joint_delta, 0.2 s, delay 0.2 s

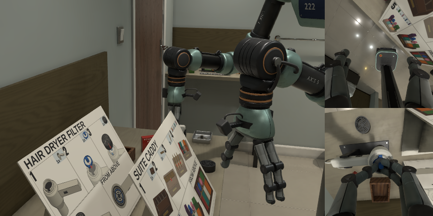R joints -4 21 104 21 -100 -43, 399 -334 172, 0 0 -100, 67 74 0, 5, tips 0 -11 143, 12 13 146, -12 11 146. L joints 21 -11 90 -11 -111 90, 517 170 252, 0 0 -100, 0 -100 0, 126, tips 0 75 145, 12 -74 147, -12 -74 147. Torso joints 915. Base. Camera 958 651 581, -44 -85 -29, -89 45 2

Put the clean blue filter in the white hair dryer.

R502500504500494502516t500489504i500503502m500506502 L500500499500500500500 B500500500
